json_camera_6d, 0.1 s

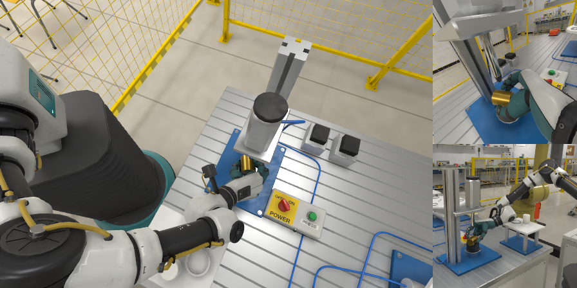R 94 61 648, 10 -42 90, 99 -4 -13, 40, tips 15 18 124, 23 72 125, 6 75 126, -10 43 56, -22 41 51. Camera 716, 0 -43 -90
{"arm": {"position": [0.094, 0.061, 0.648], "rotation": [-0.087, -0.905, -0.417, 0.991, -0.037, -0.127], "gripper": 0.040, "thumb": [0.015, 0.018, 0.124], "index": [0.023, 0.072, 0.125], "middle": [0.006, 0.075, 0.126], "ring": [-0.010, 0.043, 0.056], "little": [-0.022, 0.041, 0.051]}}

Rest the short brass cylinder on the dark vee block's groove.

{"arm": {"position": [0.094, 0.062, 0.648], "rotation": [-0.086, -0.905, -0.416, 0.991, -0.036, -0.127], "gripper": 0.066, "thumb": [0.015, 0.007, 0.124], "index": [0.023, 0.086, 0.125], "middle": [0.006, 0.088, 0.126], "ring": [-0.010, 0.042, 0.060], "little": [-0.022, 0.041, 0.055]}}
